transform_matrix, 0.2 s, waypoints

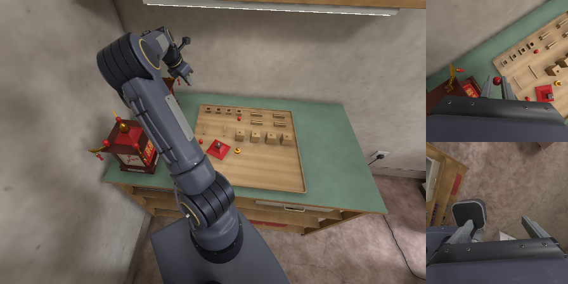R 342 -463 348, 0 0 -100, 0 -100 0, 110. L 231 721 218, 39 11 -92, 28 -96 1, 18. Base. Head 62 55. Camera 5 64 723, 27 51 -82, 88 -47 0
right matrix: 1.000 0.000 -0.002 0.342 0.000 -1.000 0.000 -0.463 -0.002 0.000 -1.000 0.348; gripper: 0.110
left matrix: 0.878 0.280 0.389 0.231 0.259 -0.960 0.106 0.721 0.403 0.008 -0.915 0.218; gripper: 0.018
base: 0.000 0.000 0.000
head: 1.081 0.959

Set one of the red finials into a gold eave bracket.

right matrix: 1.000 0.000 -0.003 0.342 0.000 -1.000 0.001 -0.463 -0.003 -0.001 -1.000 0.348
left matrix: 0.845 0.378 0.379 0.198 0.346 -0.926 0.152 0.768 0.408 0.003 -0.913 0.224; gripper: 0.000
